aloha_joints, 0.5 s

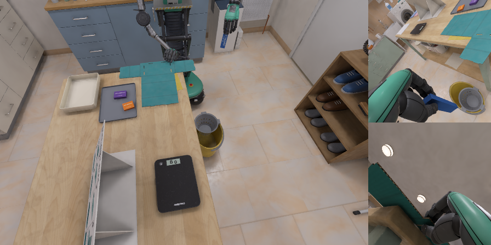R joints 30 5 -92 48 -85 -105 123, 472 -54 887, 94 -33 -3, 6 8 100, 1, tips 16 35 125, 21 51 125, 4 50 125, -12 49 119, -27 49 109. L joints 20 77 -17 120 72 -61 12, 450 299 1058, 0 0 -100, -93 37 0, 9, tips 15 -33 125, 21 -57 126, 4 -57 126, -12 -50 122, -27 -52 109. Torso joints 356. Base. Camera 1478 -43 1657, -55 4 -83, 10 100 -2
[0.341, 1.337, -0.295, 2.088, 1.251, -1.067, 0.218, 0.09, 0.015, -0.033, 0.125, 0.021, -0.057, 0.126, 0.004, -0.057, 0.126, -0.012, -0.050, 0.122, -0.027, -0.052, 0.109, 0.529, 0.081, -1.600, 0.835, -1.481, -1.834, 2.144, 0.01, 0.016, 0.035, 0.125, 0.021, 0.051, 0.125, 0.004, 0.050, 0.125, -0.012, 0.049, 0.119, -0.027, 0.049, 0.109, 0.356, 0.000, 0.000, 0.000]

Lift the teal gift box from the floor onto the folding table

[0.342, 1.337, -0.295, 2.088, 1.251, -1.067, 0.217, 0.00, 0.015, -0.037, 0.124, 0.021, -0.053, 0.125, 0.004, -0.055, 0.125, -0.013, -0.049, 0.122, -0.027, -0.052, 0.109, 0.530, 0.082, -1.600, 0.835, -1.480, -1.834, 2.143, 0.37, 0.015, 0.017, 0.125, 0.021, 0.072, 0.125, 0.004, 0.072, 0.125, -0.013, 0.071, 0.121, -0.028, 0.073, 0.110, 0.356, 0.000, 0.000, 0.000]
